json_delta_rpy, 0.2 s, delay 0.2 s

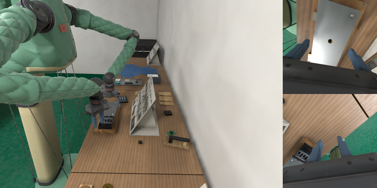R 396 -360 184, 0 0 -100, -54 -84 0, 40. L 394 47 74, 0 0 -100, 100 4 0, 106. Base. Camera 603 -1183 745, 2 91 -42, 100 0 3

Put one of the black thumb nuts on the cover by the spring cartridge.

{"right": {"position": {"x": -0.3, "y": 1.2, "z": 0.6}}, "left": {"position": {"x": 4.1, "y": 52.3, "z": 1.1}, "rotation": {"roll": -0.1, "pitch": 0.0, "yaw": 14.5}, "grip": 0.60}}
